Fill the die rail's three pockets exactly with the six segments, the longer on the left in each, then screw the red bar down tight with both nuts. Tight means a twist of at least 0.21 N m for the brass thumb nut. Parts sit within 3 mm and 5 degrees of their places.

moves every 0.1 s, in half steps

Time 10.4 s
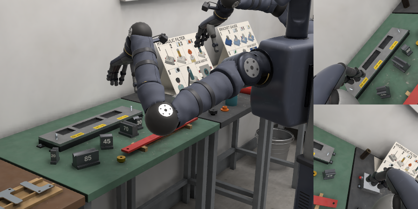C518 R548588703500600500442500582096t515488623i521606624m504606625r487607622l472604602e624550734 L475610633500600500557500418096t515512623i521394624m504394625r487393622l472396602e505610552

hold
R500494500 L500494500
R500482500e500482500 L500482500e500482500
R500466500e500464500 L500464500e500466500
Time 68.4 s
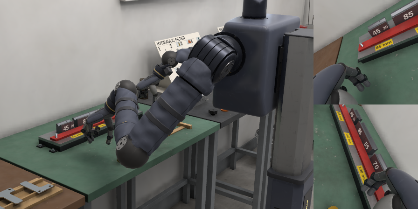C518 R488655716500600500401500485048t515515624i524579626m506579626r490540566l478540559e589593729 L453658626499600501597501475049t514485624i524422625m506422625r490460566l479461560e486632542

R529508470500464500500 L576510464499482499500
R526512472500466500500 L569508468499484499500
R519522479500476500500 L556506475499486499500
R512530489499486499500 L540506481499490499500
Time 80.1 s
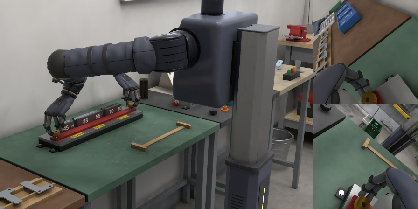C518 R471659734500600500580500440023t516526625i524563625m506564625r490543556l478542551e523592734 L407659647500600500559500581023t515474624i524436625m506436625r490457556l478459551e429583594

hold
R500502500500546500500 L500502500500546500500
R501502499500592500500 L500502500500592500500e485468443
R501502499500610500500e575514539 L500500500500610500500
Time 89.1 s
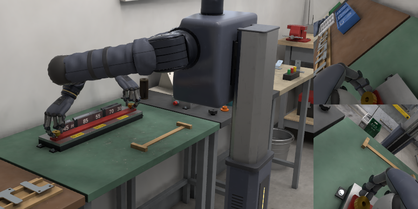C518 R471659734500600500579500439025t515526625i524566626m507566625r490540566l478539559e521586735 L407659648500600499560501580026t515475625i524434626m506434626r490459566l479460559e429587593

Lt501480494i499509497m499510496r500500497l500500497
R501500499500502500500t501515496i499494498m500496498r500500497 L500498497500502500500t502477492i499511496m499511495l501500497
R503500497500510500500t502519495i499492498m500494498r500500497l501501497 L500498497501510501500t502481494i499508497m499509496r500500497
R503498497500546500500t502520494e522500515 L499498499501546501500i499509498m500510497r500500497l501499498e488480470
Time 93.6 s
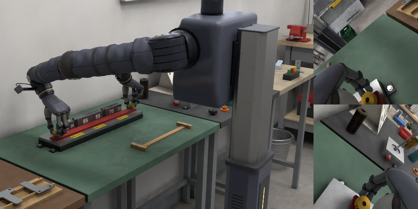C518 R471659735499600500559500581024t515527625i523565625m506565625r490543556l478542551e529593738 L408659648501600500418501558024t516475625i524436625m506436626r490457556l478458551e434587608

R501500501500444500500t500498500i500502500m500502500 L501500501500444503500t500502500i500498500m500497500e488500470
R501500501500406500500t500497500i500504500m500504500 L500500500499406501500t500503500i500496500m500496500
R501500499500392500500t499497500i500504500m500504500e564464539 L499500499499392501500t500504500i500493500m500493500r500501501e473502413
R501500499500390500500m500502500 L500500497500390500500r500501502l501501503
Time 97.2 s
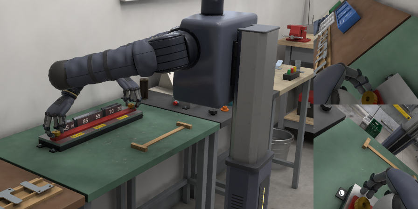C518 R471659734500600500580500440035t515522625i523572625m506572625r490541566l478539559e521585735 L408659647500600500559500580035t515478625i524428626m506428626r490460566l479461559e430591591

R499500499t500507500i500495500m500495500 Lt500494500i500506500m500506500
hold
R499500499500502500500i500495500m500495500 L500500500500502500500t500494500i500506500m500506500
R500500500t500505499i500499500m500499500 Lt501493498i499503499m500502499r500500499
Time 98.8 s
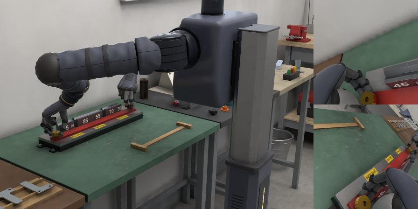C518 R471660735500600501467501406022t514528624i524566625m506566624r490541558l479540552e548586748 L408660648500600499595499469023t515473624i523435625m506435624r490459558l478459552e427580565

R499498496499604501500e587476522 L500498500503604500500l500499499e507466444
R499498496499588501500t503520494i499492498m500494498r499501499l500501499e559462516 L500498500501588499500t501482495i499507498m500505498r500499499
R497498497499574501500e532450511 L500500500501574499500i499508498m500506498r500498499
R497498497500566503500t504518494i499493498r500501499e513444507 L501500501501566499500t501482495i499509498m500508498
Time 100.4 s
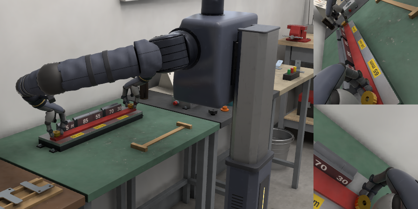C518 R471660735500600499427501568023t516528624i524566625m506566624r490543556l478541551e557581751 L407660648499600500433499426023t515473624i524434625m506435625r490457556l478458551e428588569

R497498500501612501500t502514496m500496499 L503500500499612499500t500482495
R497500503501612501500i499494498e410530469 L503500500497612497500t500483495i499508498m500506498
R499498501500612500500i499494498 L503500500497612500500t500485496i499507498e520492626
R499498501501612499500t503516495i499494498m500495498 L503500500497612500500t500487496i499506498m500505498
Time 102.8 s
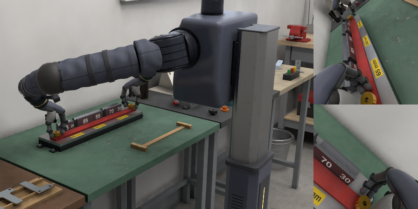C518 R471660734501600500410500543035t515522624i524572625m506571625r490541563l478540557e562578752 L408660648500600499458499409034t515478624i524429625m507429625r490459562l479461558e428586562

R499500499499422501500r500500502 L494498503501422501500r500500502e497440467
R494500503499444501500l500500501 L491500505503442500500m499497501r500500502e496444487
R496500504499460501500r500500502 L497502503501458499500r500500502e496454501
R500498500499464501500r500499501 L500498500500464500500
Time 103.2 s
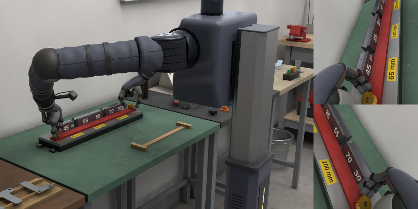C518 R471660734500600500400500498035t515522624i524572625m506571625r490541565l478540559e561569752 L407660648501600499503499400035t515478624i524429625m506428625r490459565l479461559e427574558

R501496499500466500500l501499501e480470497 L501498499500466500500e494450517
R500498500500466500500e493498498 L503500497500464500500
R499502501500464500500 L501498499500464500500r500501501
R499502501500458500500e517548500 L501500501500460500500e500492503
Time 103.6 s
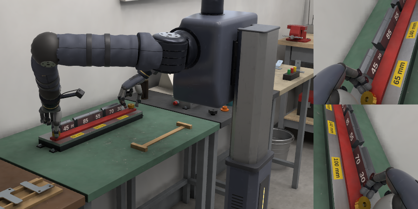C518 R471660734500600500404500473035t515522624i524572625m506571625r490540566l479539560e559568752 L408660648500600500529500404035t515478624i524429625m506428626r490459566l479461559e427565561

R501500499500454500500e518562499 L500500500500454500500e505534479
R504498499500452500500 L499498501500452500500
R501498499501452501500e496546496 L497500497500452500500
R499498499501440501500 L497498500500440500500
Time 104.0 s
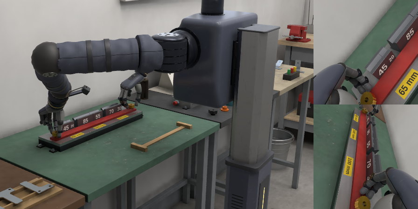C518 R471659735500600500419500442034t515522624i524572625m506570624r490540566l479539560e561579752 L408659648501600500560499420035t515478624i524429625m506428626r490460566l479461559e427572558

R500504497500418500500m501502501 L499502501499418501500
R497502497499402499500m501504501e421524481 L499500501499402501500e494532549
R499502499500394500500m500501501 L500502500500394500500
R500500500501390499500 L500502500500390500500e496528586
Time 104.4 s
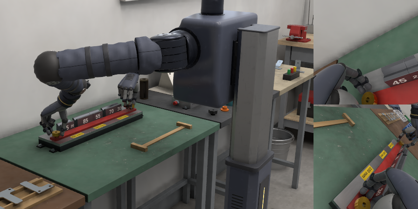C518 R471659734499600500474499403035t515522624i524572625m507572625r490540566l479539560e547585748 L407659648501600500597500476035t515478624i524429625m506428626r490460566l479461559e427580566

R500502500501388499500e391502457 L501502499499390501500
R500500500501388499500 L500500500497390500500
R501498501504388499500 L503500500497388500500
R500498503504400499500 L504500499497400500500e515526574
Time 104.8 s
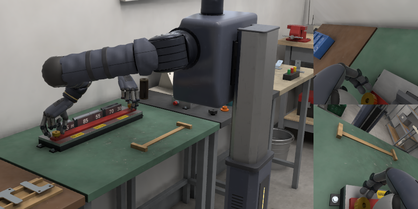C518 R471660734499600499553500415035t515522624i524572625m506572626r490540566l479539560e527586739 L407659648499600501583500555035t515478624i524429625m506428626r490460566l479461559e428587585

R500498503503430497500 L506500500499432499500
R501498501503460497500 L503500500499462499500
R501498501503484500500 L503502500499484499500
hold
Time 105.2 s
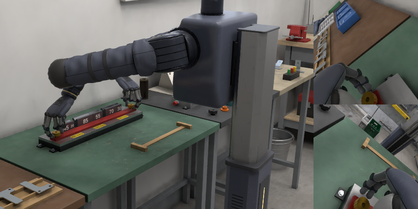C518 R471659734500600499579500439035t515522624i524572625m506572626r490540566l479539560e521585735 L407660647500600500559500580035t515478624i524429625m506428626r490460566l479461559e430589592

hold
hold
R497500500t500504500i500496500m500494499 Lt500496501i500505500m500506500
L499498499
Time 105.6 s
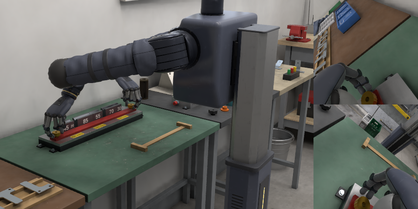C518 R471659734499600500579500439031t515523624i524570625m506569625r490540566l479539560e521585735 L408660647500600500560500580031t515477624i524431626m506431626r490460566l479461559e430590592

Rt500504500i500496500m500494500 Li500506500m500506500
Rt500504500i500496500 L500500500500502500500t500499500i500501500m500501500
R501500499500502500500t501506499i499498499m500498499l500500499 Lt501492498i499503499m500503499r500500499l500499499
Rt501515496i499494498m500494497r500500497l500500498 Lt501486496i499505498m500505497r500500497l500500498
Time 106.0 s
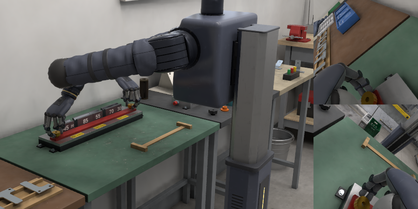C518 R471659734499600500579500438025t515525624i524566625m506565625r490540566l479539559e521585735 L407660648500600500560500580025t515474624i524434625m506434625r490460566l479461559e430589592

Rt501516496l501500497 Lt502484496i499507498m500507497l501500497
R500500500500508500500t502517495i499494499m500494498r500500497e501494501 L499498499500510500500t501484495i499507498r500500497l501500497
R501500499500548500500t502520494i499492498m500492497r500500497l501501497e518498516 L499498499500548500500t502481495i499508498m499508497r500500497
R501500499500588500500t503522493i499491498m499491497 L499498499500586500500r500500497l500500498
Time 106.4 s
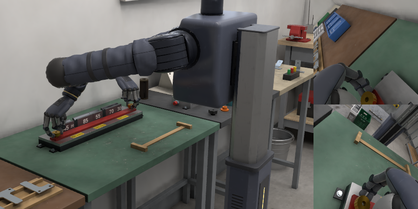C518 R471660734499600500562501421023t515527624i524565625m506565625r491540562l479539556e522585736 L407660648500600499578500563023t515473624i523435625m506435625r490460562l479461556e429588589

R501500499500606500500t503523493i498490497m499490496r500500497l500500498 L499498499500606500500t502480494i499510498m499509497r500500497l500500498e484464422
R501500499500610500500t503524492i498490497r500500497l500500498 L499498499501612499500i499509497m500508497r500500497l500500498
R500500497499612501500t503523492i498491497l500500498e601496545 L500498500503612500500t501482495i499508498m500507498l500499498e493466411
R500500497499612501500t503521493i499492497m500492496r499501497l500501498 L500498500503612500500t500485496i499507498m500506498r500499498l500499498
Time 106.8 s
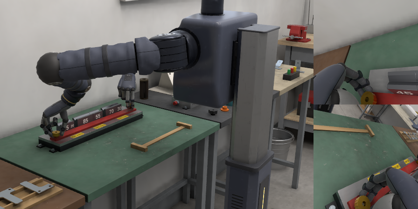C518 R471660735500600501485501401022t514528624i523565625m505564624r491540559l479540553e540586746 L407660648500600499599500486022t515473624i524435625m506436625r490460559l479460553e426581572

R500500497499612501500t503519494i499492498m500493497l500501498 L500498500500612500500t500486496i499506498m500505498
R500500497499608501500t503518494i499493498e594480524 L500500500500608500500t500488497i499505498r500499498l500499499e506468434
R500498497499594501500r500501499l500501499 L500500500501594499500t500489497m500504498r499499499l500499499
R500500497499578501500t503518495r500502499e544464511 L500500500503578497500i499505499
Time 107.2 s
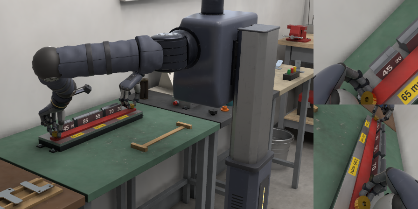C518 R471660735501600500422501437022t514527624i523565624m505564624r490541557l478541551e559582751 L408660648500600498564498423023t515473624i524435625m506435625r490459557l478459552e427575559

R499500499500568503500l500501499 L500500500503570497500t500487497i499507499m500506498r500499499l500499499e496454501
R499500499500556503500t503519494 L500498500503558500500t501484496i499508498m500507498r500498499
R500500497499544501500 L500498500501544501500t501483495m500508497
R499500499500538500500e490460501 L500498500500536500500t501484496m500507498e498480516
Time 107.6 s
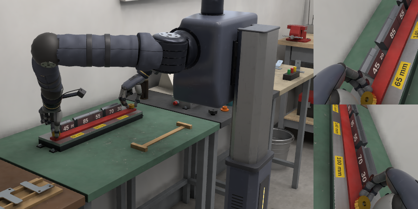C518 R471660735500600499404500472022t514527623i523565624m505564624r490542556l478542551e563574752 L408660648500600499529499404022t514473624i524435625m506435625r490457556l478458551e427565561

R499500499500534500500t503521494i499491498m500492497r500501500 L499498501500532500500t501486496i499507498
R500498497500534500500t503522493 L499500501500534500500t501487496i499506498m500506498
R500500497500534500500e503502500 L499498501500536500500t500488497m500505499e505552479
R500500497500540500500t504520494i499492497 L500498500500542500500i499505499m500504499e508568476
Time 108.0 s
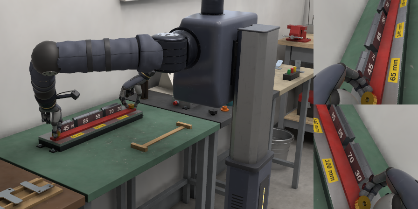C518 R471660735500600499400500498022t513528623i524565625m505565624r490543556l478542551e562570752 L408660648500600499504499400023t515474624i524436625m506436625r490457556l478458551e427571559

R500500497501554499500t505518495i499493498m500492497 L500498500500554500500t500485496m500504498e509578489
R499500499501566499500t505516495m500492497 L500498500501566499500e507574510
R499500499501576501500m500493497 L500500500501576499500t499487496
R499500499501590501500 L500500500500592500500t499487497
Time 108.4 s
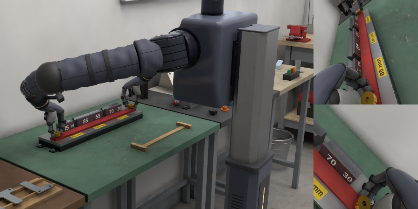C518 R471660735500600499412500548022t514528623i524566625m506565624r490543556l478542551e563578752 L408660648500600500454500411023t515473624i523435625m506435625r490457556l478458551e428585561

R497500500500604500500m500492497e438536487 L500500500500606500500
R497500500501610499500t503518494i498491497 L500500500499612499500t499485496i499508498m500506498
R497500500501612499500e409532473 L501500499499612499500i499507498
R499500501501612499500t503522493i498489497m500490497 L501500499499612499500t499486496
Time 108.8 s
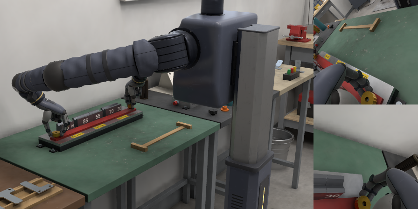C518 R471660735499600499474500597022t514527623i523565624m505564624r490543556l478542551e548586748 L408660648500600501404500473023t514473624i524435625m506435625r490457556l478458551e428589583

R500498500501612499500t504524493i499489497m500489497 L503500500497612500500t499487497e522490625
R500498500500612497500e423534460 L503500500497612500500
R500500500500602497500t504523493m500490496 L501498499497602500500
R500500500501572499500t504520494i498491498m500492497 L500498500497574500500m500505499
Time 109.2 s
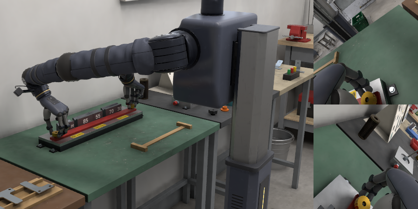C518 R471660735499600500549500587022t514528624i524565625m506564625r490543556l478542551e533593740 L408660648501600501411500547023t514474624i523435625m506436625r490457556l478458551e433588605

R500500500500542500500t504516496i499494499m500494498 L501498499497544503500t500487497i499506499
R500500500500518500500t504512497i499495499m500495499 L503498500497520503500t500489497i499505498m500505498
Rt503510498i499495499m500496499 Lt499490497m500504498
Rt503508498i499496499m500497499 Lt499491498i500504499m500503499
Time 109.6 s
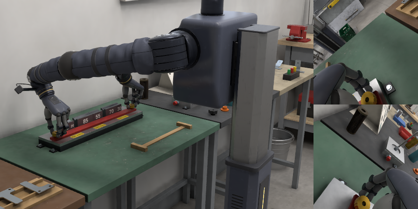C518 R471660735499600500559500581023t515527624i524565625m506565625r490543556l478542551e530595738 L408660648500600500418500558023t514474624i523435625m506435625r490457556l478458551e434587607

hold
Rt502505499i500498499m500498499 Lt499493498i500503499m500502499
R501500501t500501500i500499500m500499500 Lt500498500i499501500m500501500
R501500501500486500500t500499500i500501500m500501500 L501500501500486500500t500501500i499499500m500499500
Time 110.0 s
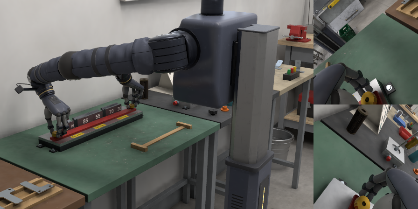C518 R471660735499600500558500582025t514526624i524566625m506565625r490543556l478542551e530595738 L408660648500600500418500557025t515475624i524435625m506435625r490457556l478458551e434587608

R501500501500446500500t500498500i500502500m500503500e525478521 L501500501500444500500t500502500i499497500m500498500
R500500503500408500500t500497500i500504500m500504500 L503500500500406500500t500503500i500496500m500496500
R500500500500392500500t500496500i500505500m500506500r500499501l500500501 L500500497500392500500t500503500m500496500e473502407
R501500499500388500500r500498503l500499504 L499498499500388500500i500498500
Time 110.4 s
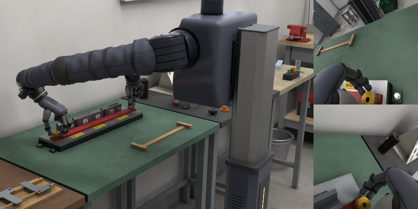C518 R471660735500600500495500600033t515522624i524570625m506570625r490543557l478542551e539590744 L408660648500600499400500493032t514478624i523431625m506431625r490457556l478458551e430588597

R501498499500388500500t500499500r500497505l500499503e581462536 L499498499500388500500m500497500r500501502l500501501e478496381
R501500499500388500500m501500500r500498506l501498505 L499498499501388501500i500499500r500501504l501503503
R500500497499388501500m501500500r500500504l500499503 L500498500503388500500i500498500l500501504
R501498499499392501500r500500504l500500503e573466516 L500498500503392500500t501500500r500501506l500501503e503482390
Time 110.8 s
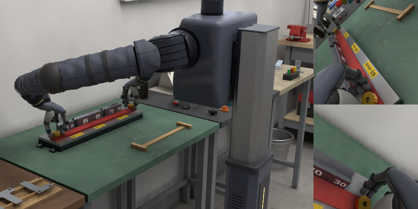C518 R471660734501600500423501563035t515521624i524571625m506572625r490541563l478540556e556583750 L408660648500600499438499422034t514478624i523429625m506429625r490458560l478460554e428588571

R501498501500404503500r500500502l500500502 L501498499503402500500l500499504
R500500500499414501500r500500502 L499500499501412501500r500501505l501501504e502458441
R499500501499428501500r500500502 L493500501501426501500r500500502l501501504
R494500503499446501500l501500501e491456503 L484500501501444501500m498501500r500500502
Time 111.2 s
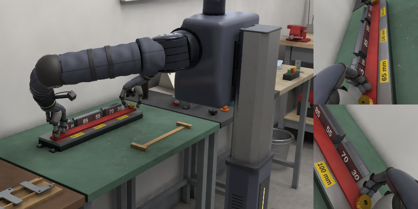C518 R472659734500600500400500509035t515521624i524571625m506572625r490540566l478540558e564575752 L410659648500600499491499400034t515478624i523429625m509430625r490459565l479461559e428580558

R493502504499460501500 L479502501501456501500m497501500
R491502503500466500500 L490508501499462499500m498499500
R500500503500466500500l500499501 L500502500500464500500e496460507
R504496502500466500500 L506494500500464500500m500499500
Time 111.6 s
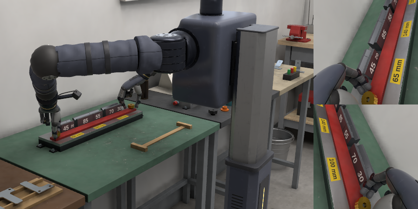C518 R470660735500600500402500482035t515521624i524571625m507572625r490540566l479539559e559567752 L407660648500600500519500402034t515478624i523429625m506429625r490459566l479461559e427573557

R503498500500464500500 L504496499500462500500
R499500499500456500500e517550500 L501502499500458500500e499496501
R499502499500452500500e521568499 L497502500500452500500
R500500500500450500500 L499500501500448500500
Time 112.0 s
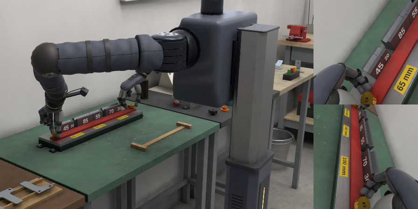C518 R471660735500600500412500452035t515521624i524571625m506571625r490540566l479539560e561575752 L408660648501600499550499413035t515478624i523429625m506428625r490459566l479461559e427571557

R503500500500448500500e495550494 L500500500500446500500
R502500496500428500500 L499500499500430500500
R502502496500404500500 L499500499499406501500
R497500497500390500500 L497500500499392501500e494534563
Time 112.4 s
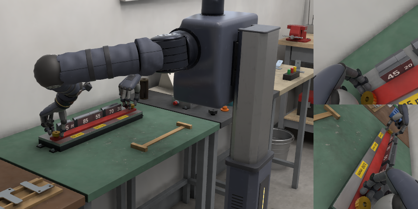C518 R471660734499600500454500411035t515521624i524571625m506572625r490540566l479539560e555585750 L408660648501600500590499456035t515478624i523429625m506428625r490459566l479461559e428580560

R497502500500388500500 L497502500500388500500
R499500501501388499500 L499500501500388500500e499530589
R501500499501388499500 L503500500499388501500
R500498500503388500500e401490453 L503498500497390500500e510530592
